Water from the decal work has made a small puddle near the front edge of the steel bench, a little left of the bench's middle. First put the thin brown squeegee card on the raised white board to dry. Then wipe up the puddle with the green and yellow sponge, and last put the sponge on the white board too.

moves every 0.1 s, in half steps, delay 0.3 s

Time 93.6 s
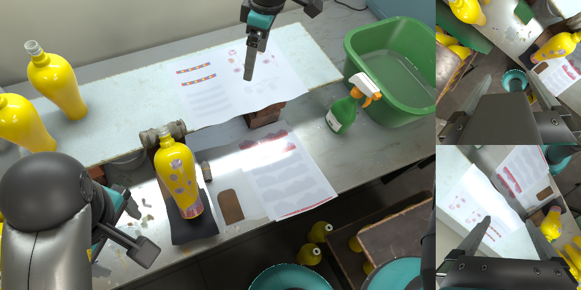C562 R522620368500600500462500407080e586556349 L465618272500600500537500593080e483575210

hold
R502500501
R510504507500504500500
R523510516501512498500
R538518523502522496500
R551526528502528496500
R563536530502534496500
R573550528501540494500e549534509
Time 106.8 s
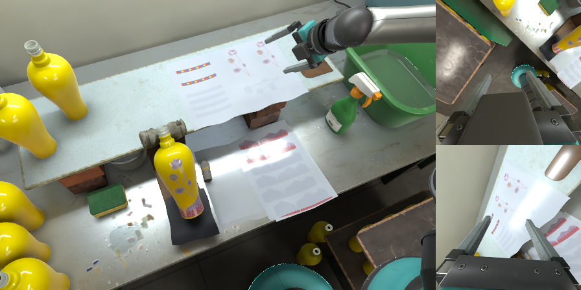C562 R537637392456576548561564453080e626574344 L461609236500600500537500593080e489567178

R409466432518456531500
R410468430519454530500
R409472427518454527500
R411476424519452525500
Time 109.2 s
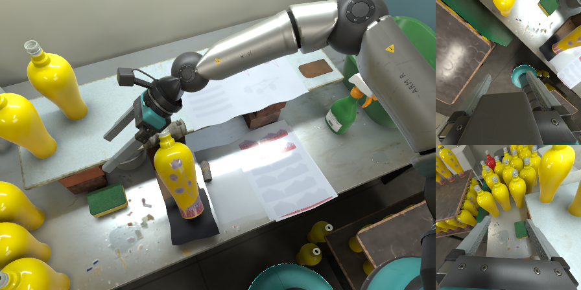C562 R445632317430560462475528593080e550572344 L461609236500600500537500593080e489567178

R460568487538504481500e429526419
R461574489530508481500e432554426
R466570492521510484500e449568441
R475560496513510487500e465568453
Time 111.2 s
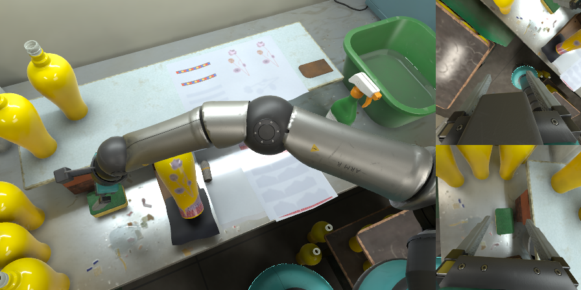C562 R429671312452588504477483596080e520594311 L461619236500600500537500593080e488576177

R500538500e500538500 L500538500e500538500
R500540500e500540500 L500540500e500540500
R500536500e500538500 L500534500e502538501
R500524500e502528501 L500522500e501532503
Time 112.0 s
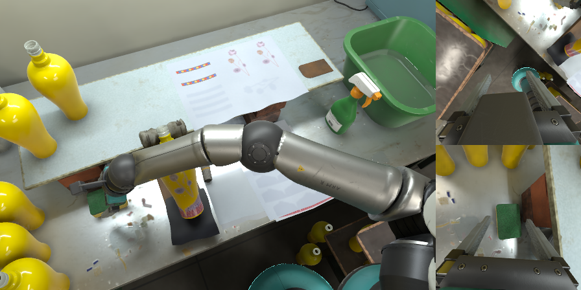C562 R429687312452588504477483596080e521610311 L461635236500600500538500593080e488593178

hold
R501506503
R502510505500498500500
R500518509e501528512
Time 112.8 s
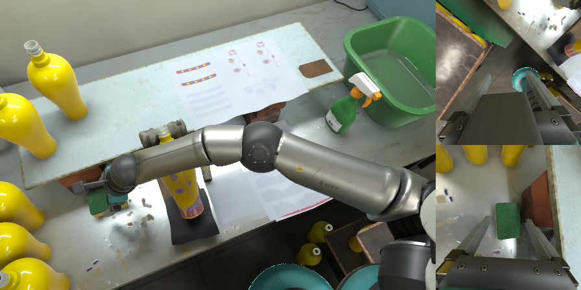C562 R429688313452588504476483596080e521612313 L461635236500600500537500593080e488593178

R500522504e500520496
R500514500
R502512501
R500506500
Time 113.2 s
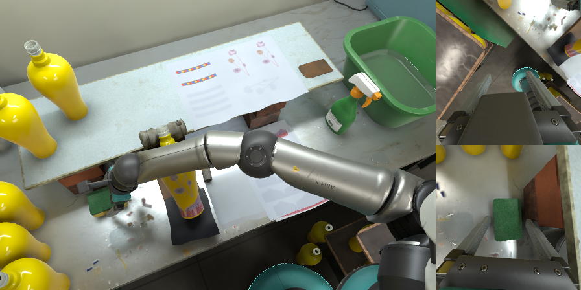C562 R429695315453588502475484596080e521620313 L461635236500600500537500593080e488594178

hold
hold
hold
R500500500500500500464
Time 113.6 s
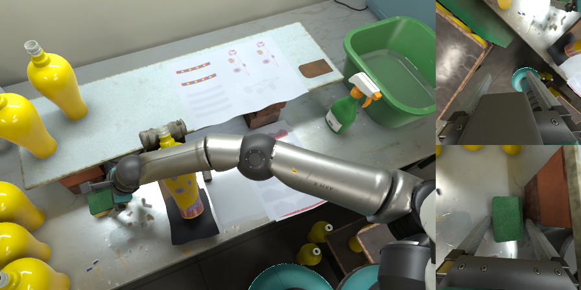C562 R429697315453588502475484596080e521622312 L461635236500600500537500593080e488594178

hold
hold
hold
hold
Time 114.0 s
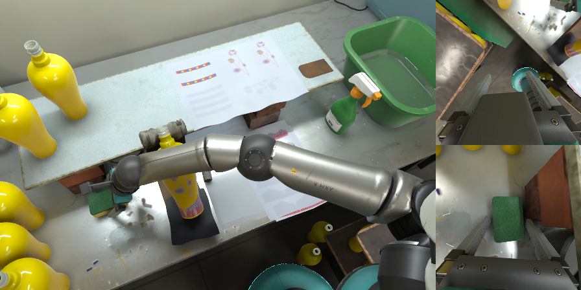C562 R429697315453588502475484596077e521622312 L461635236500600500537500593080e488594178

hold
R500502500500500500496
hold
R502502501500500500490
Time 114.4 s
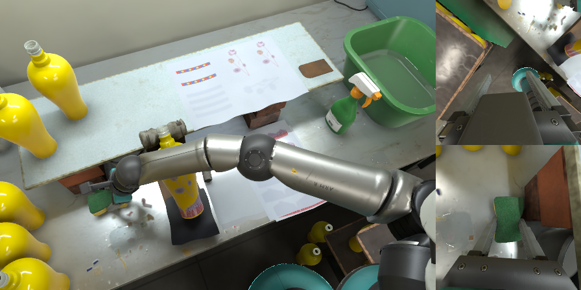C562 R429697315453588502475484596046e521622312 L461635236500600500537500593080e488594178

hold
R500500500500500500507
hold
hold
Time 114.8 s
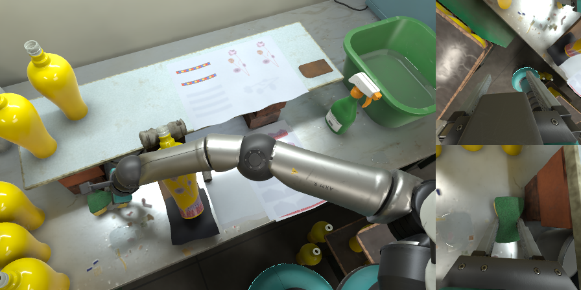C562 R429697315452588503475484596037e521621312 L461635236500600500537500593080e488594178

hold
hold
R501496498500500500497
R503492495
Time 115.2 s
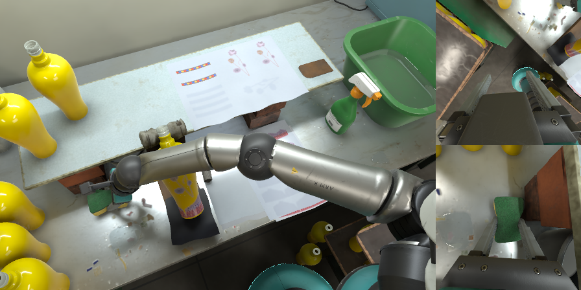C562 R429697315452588503475484596045e521621312 L461635236500600500537500593080e488594178

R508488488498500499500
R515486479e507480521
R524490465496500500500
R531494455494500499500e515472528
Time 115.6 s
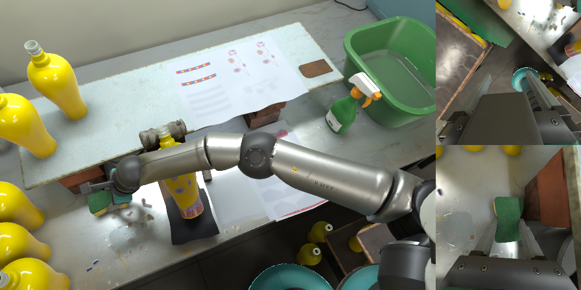C562 R429696314452588503475484596044e521620313 L461635236500600500537500593080e488594178

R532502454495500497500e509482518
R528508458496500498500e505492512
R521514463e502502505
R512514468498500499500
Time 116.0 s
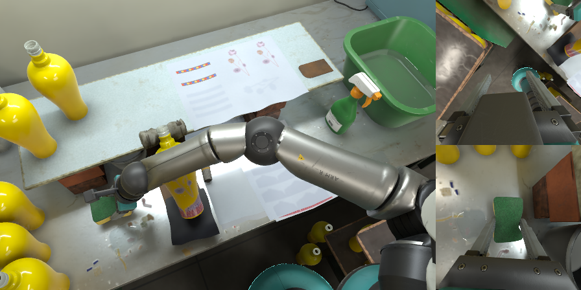C562 R434694307453588500475487596054e523615318 L461635236500600500537500593080e488594178

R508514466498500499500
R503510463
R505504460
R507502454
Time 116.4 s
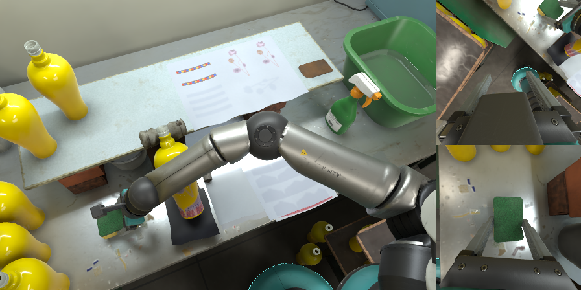C562 R438696299454589498475489596063e524614319 L461635237500600500538500593080e488594178

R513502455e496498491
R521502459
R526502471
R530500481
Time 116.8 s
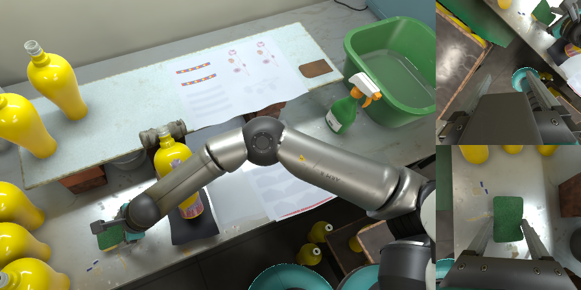C562 R440698291453588498475489596055e522613316 L461635236500600500537500593080e488594178

R530502497
R527502513
R516504530
R504504540
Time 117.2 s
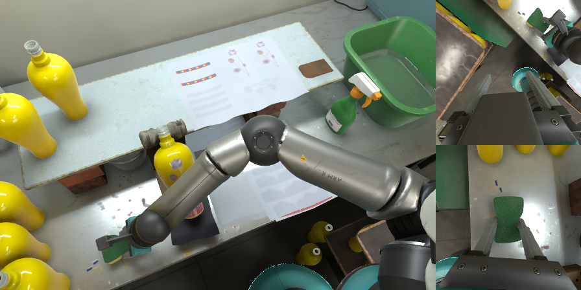C562 R445697284453588498475489596044e523611316 L461635236500600500537500593080e488594178

R492504543
R482502540
R475500532
R469500522
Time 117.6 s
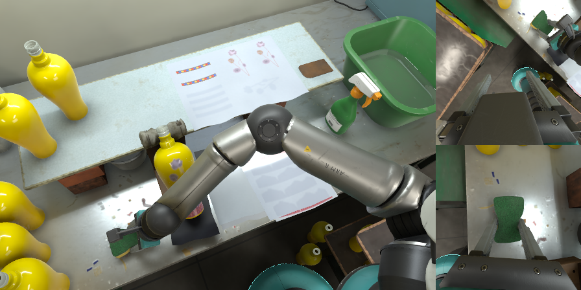C562 R448698289453588498475489596044e525610321 L461635236500600500537500593080e488594178

R469500504
R473500487
R483498471
R492500462
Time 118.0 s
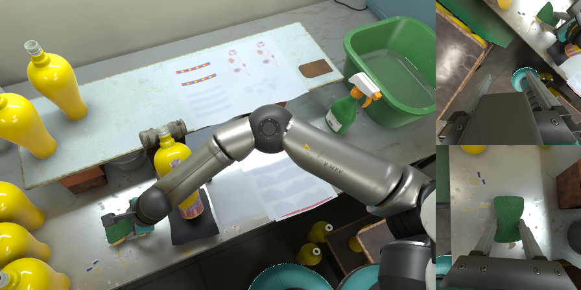C562 R443698296454589498475489596044e525613322 L461635236500600500537500593080e488594178

R505500458
R515500461
R524500465
R530502477
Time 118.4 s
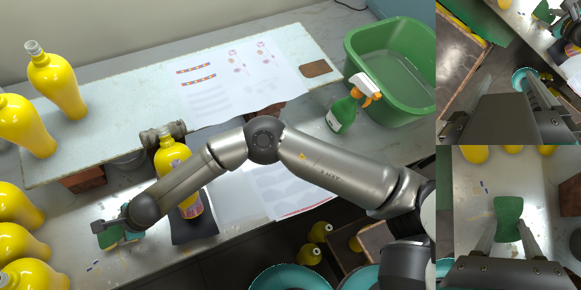C562 R440697291454589498475489596044e523614317 L461635236500600500537500593080e488594178

R532504494
R530502511e515494528
R521502526e521508538
R511502537
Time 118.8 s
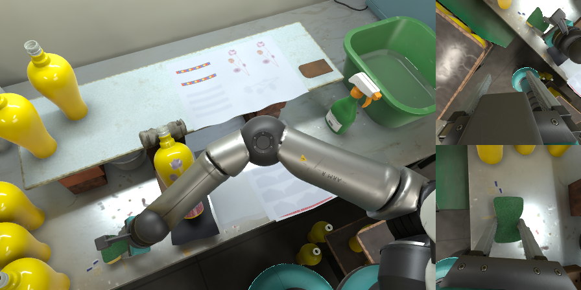C562 R444697284453588498475489596044e522611316 L461635236500600500537500593080e488594178

R500502540
R494502535
R492502525
R492502516
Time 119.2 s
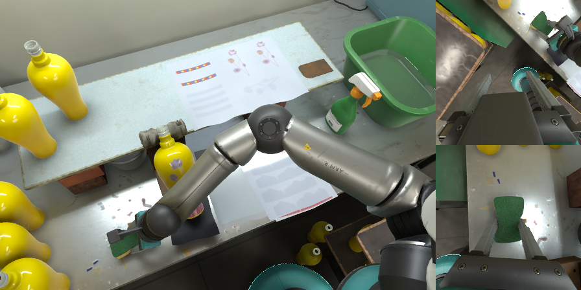C562 R449697289453588498475489596044e526612322 L461635236500600500537500593080e488593178

R496502509
hold
hold
hold
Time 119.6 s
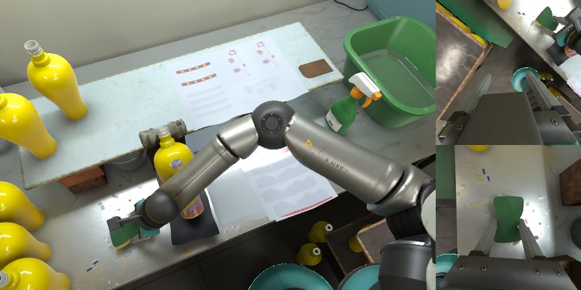C562 R447697294454589498475489596044e527612324 L461635236500600500537500593080e488593178

R495502502
R489504504
R479504501
R473504496
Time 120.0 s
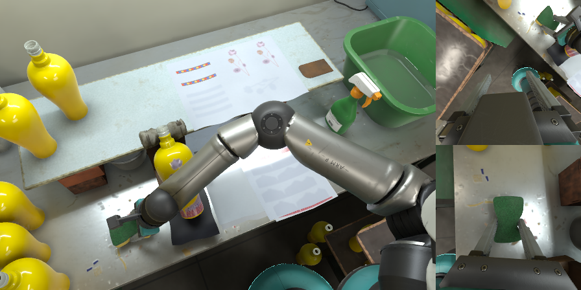C562 R447698295454589498475489596044e527613324 L461635236500600500537500593080e488593178

R473504487
R477504475
R488504465
R499504457
